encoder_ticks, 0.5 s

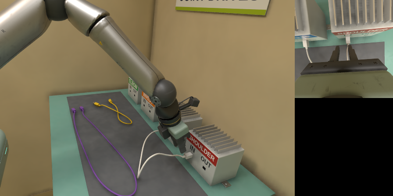R joints -21 47 -42 100 69 34 -61, 659 -82 76, 41 0 -91, 0 -100 -1, 28. Torso joints 503. Camera 301 -509 484, 42 81 -41, 90 -43 8
1806,2581,1567,3185,2829,2432,1356,28,503

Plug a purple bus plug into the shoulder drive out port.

1749,2460,1636,3332,2850,2441,1167,28,503
